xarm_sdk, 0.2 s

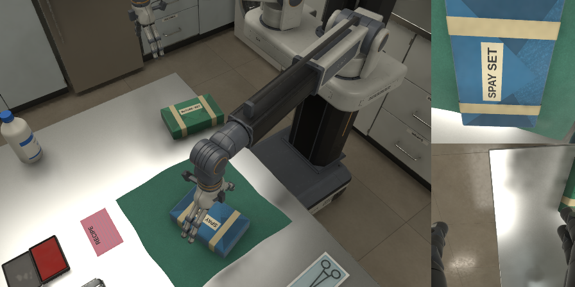R 559 -268 1075, 0 0 -100, 0 100 0, 126, tips 0 -75 146, 12 74 147, -12 74 147. L 707 332 943, 0 0 -100, -95 -30 0, 126, tips 0 94 133, 12 -93 134, -12 -93 134. Camera 963 734 1810, -36 -53 -77, -82 57 0
right.set_servo_cartesian([558.7, -268.3, 1074.8, -180.0, -0.1, 180.0])
right.set_gripper_position(850)
right.move_thumb(0.0, -74.9, 145.6)
right.move_index(11.5, 73.6, 146.7)
right.move_middle(-11.5, 73.6, 146.7)
left.set_servo_cartesian([707.0, 331.7, 942.5, 179.9, -0.2, -72.5])
left.set_gripper_position(850)
left.move_thumb(0.0, 93.6, 132.8)
left.move_index(11.5, -92.5, 134.2)
left.move_middle(-11.5, -92.5, 134.2)

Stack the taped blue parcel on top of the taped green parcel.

left.set_servo_cartesian([708.5, 332.7, 922.2, 180.0, -0.3, -72.5])
left.move_thumb(0.0, 87.3, 138.2)
left.move_index(11.5, -87.9, 137.6)
left.move_middle(-11.5, -87.9, 137.6)
